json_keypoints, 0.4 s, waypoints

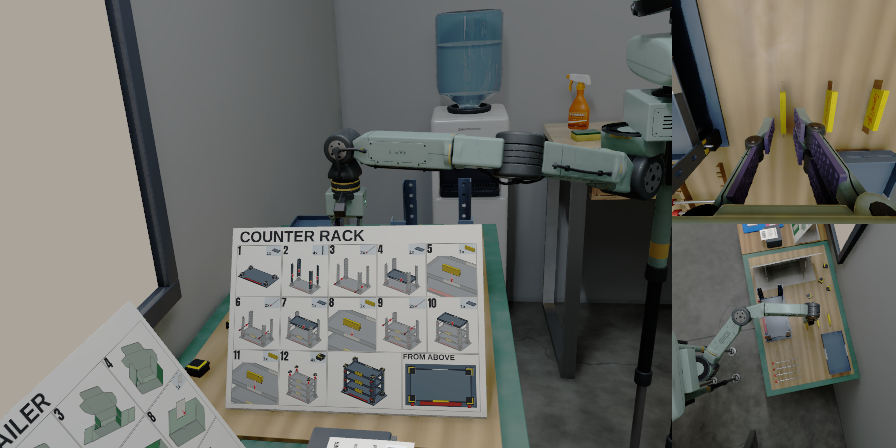R 856 171 92, 2 -2 -100, 100 -2 2, 24. Base. Camera 600 1462 627, 20 -92 -33, -98 -19 -7
{"arm": {"points": [853.0, 172.9, 211.7, 833.6, 171.3, 91.2, 878.1, 170.2, 92.3]}, "base": [0.0, 0.0, 0.000]}

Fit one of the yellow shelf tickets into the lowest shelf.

{"arm": {"points": [856.6, 167.3, 203.8, 834.5, 167.4, 83.8, 878.9, 167.4, 83.8]}, "base": [-0.2, -0.1, 0.000]}
